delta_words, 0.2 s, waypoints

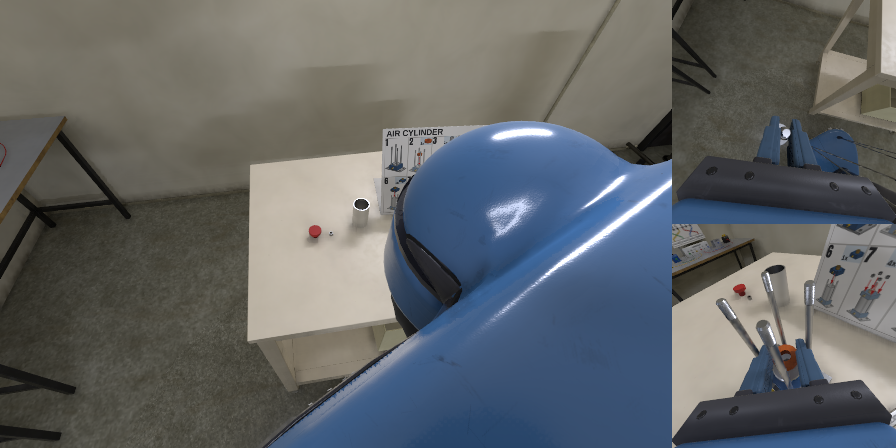R 280 796 555, -71 47 52, 59 0 81, 33. L -502 703 -50, -13 82 56, 98 0 21, 15. Base. Head -48 52. Camera 877, 0 79 62, 100 0 0

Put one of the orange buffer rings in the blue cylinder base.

R down 9 close 10 L up 1 tipaway 0 close 15 B500500500 E500500
